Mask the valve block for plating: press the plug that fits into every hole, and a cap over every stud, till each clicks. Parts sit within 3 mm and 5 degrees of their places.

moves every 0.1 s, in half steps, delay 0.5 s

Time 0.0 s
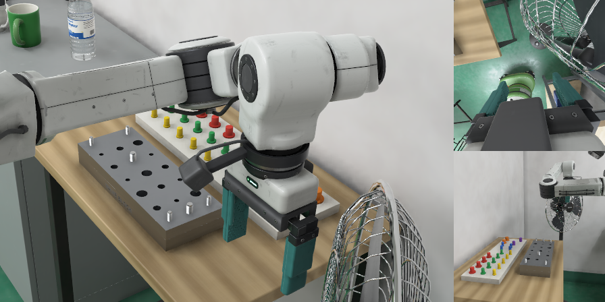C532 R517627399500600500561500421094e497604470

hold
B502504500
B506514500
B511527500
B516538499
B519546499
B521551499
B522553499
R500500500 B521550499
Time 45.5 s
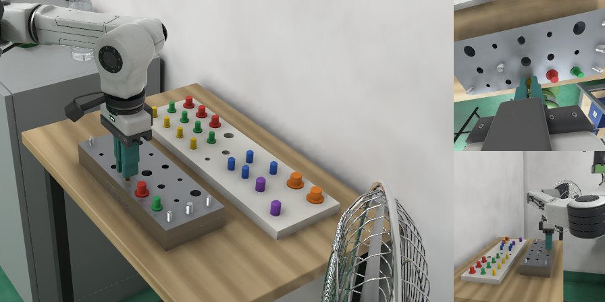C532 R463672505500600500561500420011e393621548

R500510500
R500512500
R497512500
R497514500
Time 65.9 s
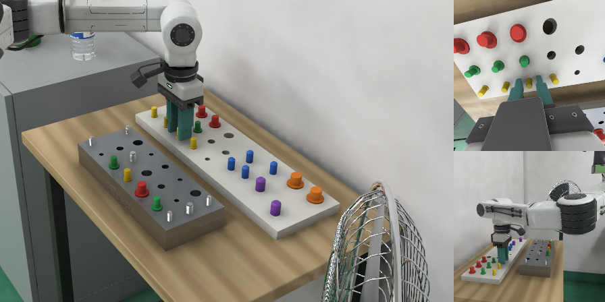C532 R483681555501600500560500420029e401621549

hold
hold
hold
hold
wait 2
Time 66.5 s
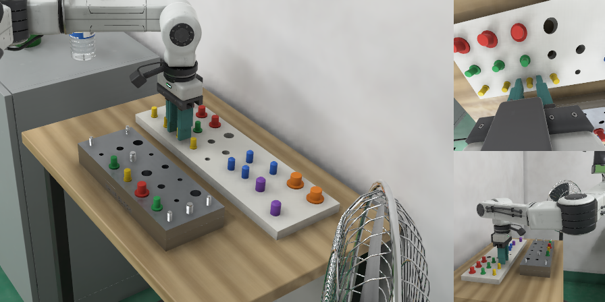C532 R483681555501600500560500420029e400621549

hold
hold
hold
hold
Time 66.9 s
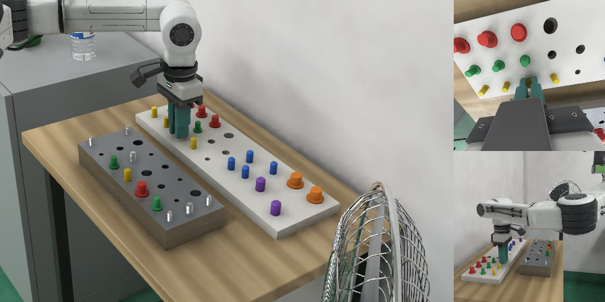C532 R483681555501600500560500420011e400621549

R501492499
R501482499
R501468499
R497458497e498472504
R482448486e484468503
R463448474e465472499
R442468455e445488492
R428486440499500501500e431500486
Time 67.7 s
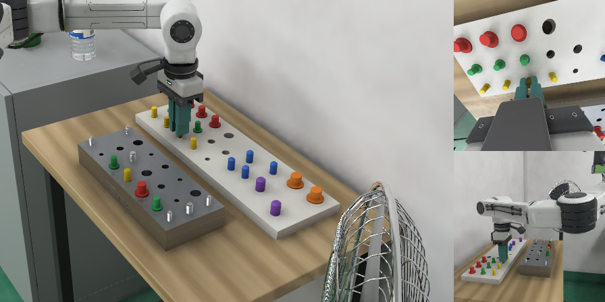C532 R483678555501600500560500420011e401619549

R423498432e427508482
R423500432e429508477
R426500437e431506476
R431500443
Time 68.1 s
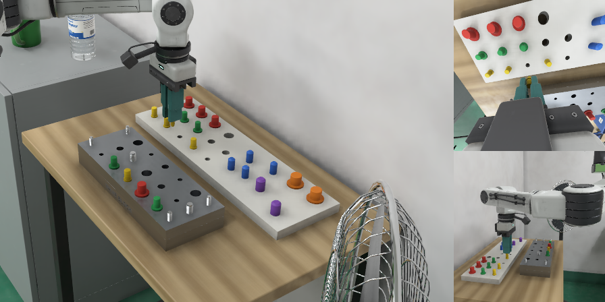C532 R476668549501600501560500420011e393614549

R442500453
R451502460
R462504467
R472506474
